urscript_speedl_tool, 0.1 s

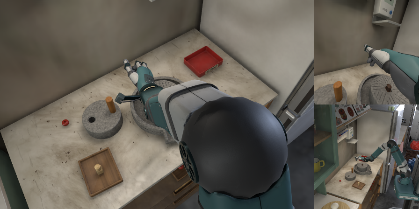R -114 621 499, -55 77 33, 23 -24 94, 0, tips 64 96 80, 23 80 105, 5 84 111. Base. Camera 789, -4 83 56, 100 5 0

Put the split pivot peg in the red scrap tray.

speedl(in_tool([-0.136, 0.032, -0.024, 0.44, -0.92, -0.45]), a=5)
rq_move(255)
set_thumb([0.000, 0.000, 0.000])
set_index([0.000, 0.000, 0.000])
set_middle([0.000, 0.000, 0.000])
set_base([0.000, 0.000, 0.00])
